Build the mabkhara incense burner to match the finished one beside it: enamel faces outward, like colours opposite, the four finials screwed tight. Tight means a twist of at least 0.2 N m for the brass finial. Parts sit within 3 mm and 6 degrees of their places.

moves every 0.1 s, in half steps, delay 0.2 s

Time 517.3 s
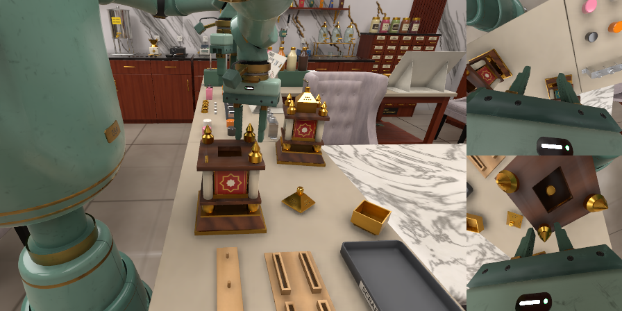C526 R510555382500600500403500524039e500482312 L497536442500600499552501585054e441482488

R500498500500440500500
R498498499500440500500
R498498499500440500500
R498500499500440500500
R500500500500440500500
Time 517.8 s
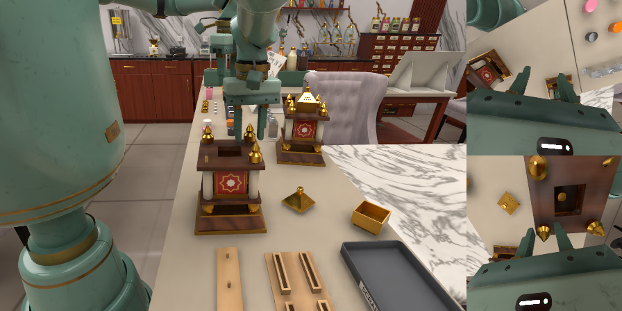C526 R510555382500600500405500468039e500480313 L497536442500600499552501585054e441482488

R500498500500440500500
R501498498500440500500
R498500499500440500500
R500500500501440498500
R500498500500440500500
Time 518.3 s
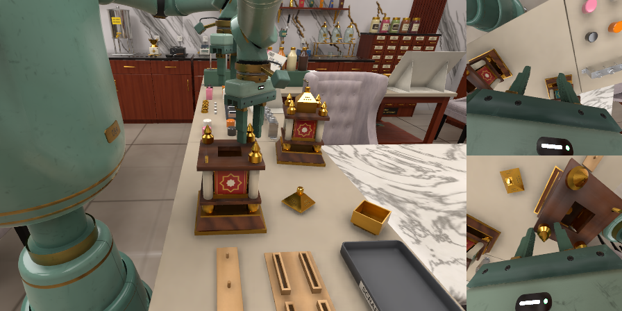C526 R510555382500600500438500421039e500477314 L497536442500600499552501585054e441482488

R500498500500440500500
R500500500500440500500
R498500499500440500500
R498498499500442500500
R498498499500440500500
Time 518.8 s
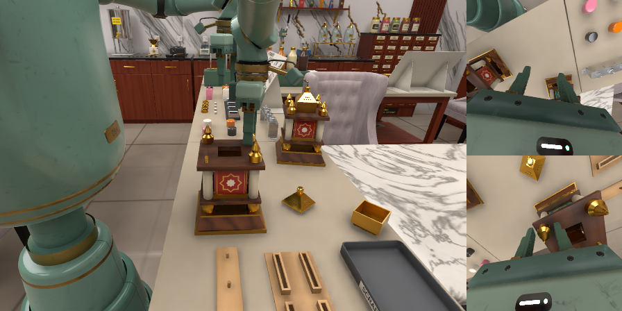C526 R510555382500600500492500400039e500475315 L497536442500600499552501585054e441482488

R500500500500440500500
R500500500500442500500
R498498499500440500500
R498498499501440498500
R500500500501440498500
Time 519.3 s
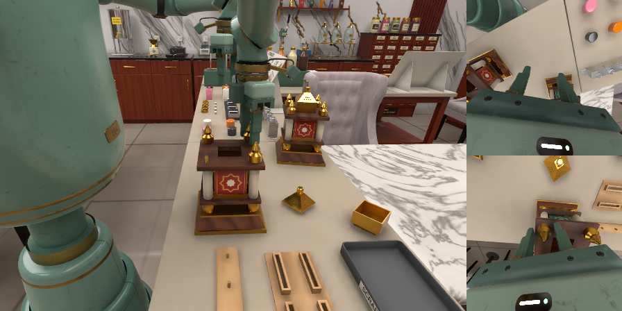C526 R510555382500600500548500412039e500473316 L497536442500600499552501585054e441482488

R500500500500442500500
R500498500500442500500
R500498500500440500500
R500500500500440500500
R498500499500454500500
